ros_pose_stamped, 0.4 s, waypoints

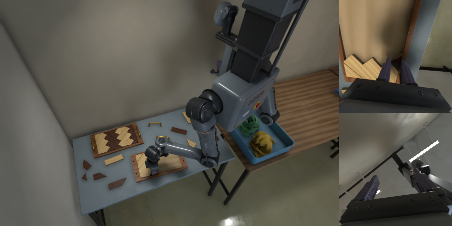R 267 -229 557, 17 13 98, -8 99 -12, 94. L 165 431 49, 0 0 -100, -91 42 0, 26. Camera -336 798 1305, 48 -46 -75, -66 -75 4
right_pose: {position: {x: 0.2672, y: -0.2294, z: 0.5573}, orientation: {x: -0.065, y: 0.087, z: 0.035, w: 0.994}}
right_gripper: {position: 0.0940}
left_pose: {position: {x: 0.1649, y: 0.4311, z: 0.0489}, orientation: {x: -0.539, y: 0.842, z: -0.001, w: 0.001}}
left_gripper: {position: 0.0262}

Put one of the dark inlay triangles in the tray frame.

right_pose: {position: {x: 0.2671, y: -0.2293, z: 0.5573}, orientation: {x: -0.065, y: 0.087, z: 0.036, w: 0.994}}
left_pose: {position: {x: 0.1639, y: 0.4330, z: 0.0475}, orientation: {x: -0.539, y: 0.842, z: -0.001, w: 0.001}}
left_gripper: {position: 0.0235}
